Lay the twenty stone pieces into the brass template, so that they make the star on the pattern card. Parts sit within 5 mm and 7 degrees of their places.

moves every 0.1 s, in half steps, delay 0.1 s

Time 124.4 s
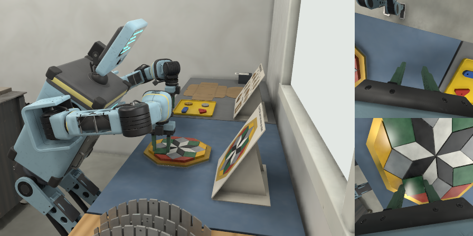C518 R485642570500600500598500481048e469580495 L494625666500600500519500598041e453591727

hold
hold
hold
R500496500
R500480500
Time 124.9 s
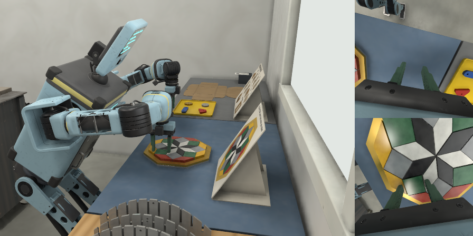C518 R485642570500600500598500481056e469580495 L494625666500600500519500598041e453591727

R500464498
R489466489
R475476479
R460472468
R452466461
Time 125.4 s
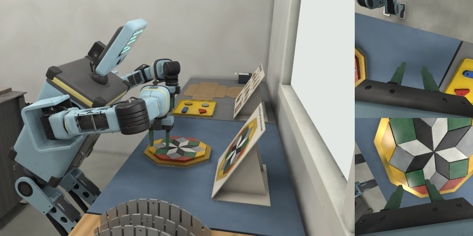C518 R483635568500600500598500481056e467577492 L494625666500600500519500598041e453591727

R448464457
R450466457
R458472464e468480462
R469478476
R483490489
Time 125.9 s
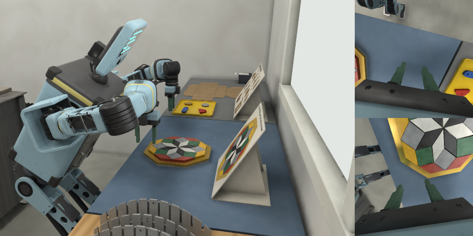C518 R470626557500600500598500481056e458572481 L494625666500600500519500598041e453591727

hold
hold
hold
hold
hold
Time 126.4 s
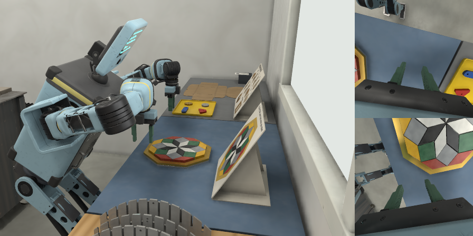C518 R468624555500600500598500481056e457571479 L494625666500600500519500598041e453591728

hold
hold
hold
hold
hold
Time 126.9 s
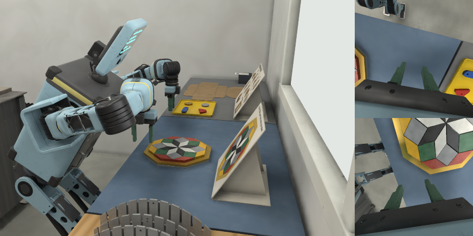C518 R468624555500600500598500481056e457571479 L494625666500600500519500598041e453591728

done
